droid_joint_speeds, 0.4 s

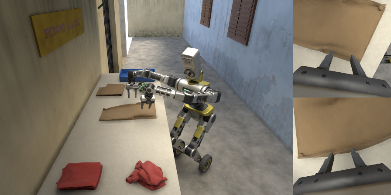R joints 115 76 -97 98 -77 95 -39, 425 -390 102, 14 15 -98, 88 -47 5, 52. L joints 101 -13 -83 46 -74 87 -64, 478 -160 101, -5 -30 -95, -83 54 -12, 52. Torso joints 233. Base. Camera 1491 871 923, -63 -63 -45, -71 71 -1

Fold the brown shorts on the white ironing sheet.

[-0.04, -0.12, 0.01, -0.04, 0.02, -0.04, -0.01, 0.52, -0.01, 0.18, -0.01, 0.24, -0.01, -0.03, 0.13, 0.52, 0.000, 0.008, 0.000, -0.104]
